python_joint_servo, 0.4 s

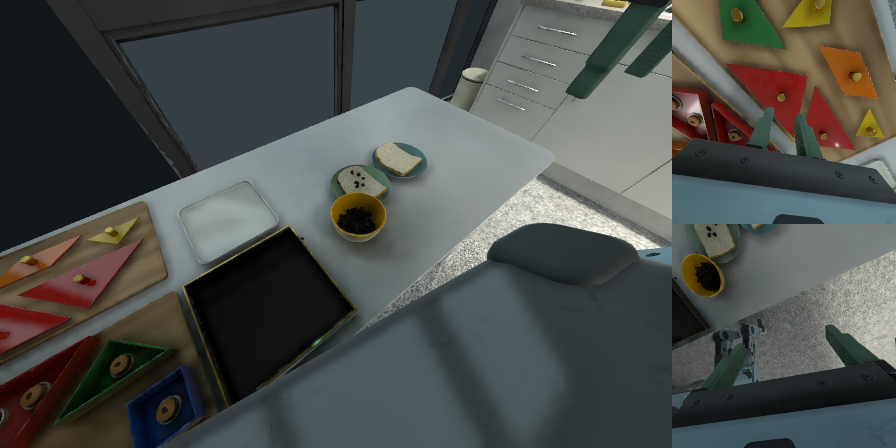R joints 57 119 6 113 128 -105 24, 323 -445 333, 0 0 -100, 0 -100 0, 110. L joints 136 65 -101 87 -85 90 70, 544 457 112, 1 0 -100, 75 -66 1, 29. Torso joints 299. Base. Camera 212 -31 439, 52 -26 -81, -45 -89 0
right.servo_j([0.993, 2.069, 0.101, 1.976, 2.226, -1.831, 0.416])
right.gripper.move(0.110)
left.servo_j([2.381, 1.134, -1.758, 1.519, -1.481, 1.579, 1.222])
left.gripper.move(0.029)
torso.move(0.299)
base.move(0.000, 0.000, 0.000)

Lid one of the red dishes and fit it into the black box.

right.servo_j([0.991, 2.069, 0.102, 1.976, 2.226, -1.831, 0.416])
left.servo_j([2.381, 1.133, -1.759, 1.518, -1.481, 1.579, 1.222])
base.move(0.000, 0.005, 0.000)
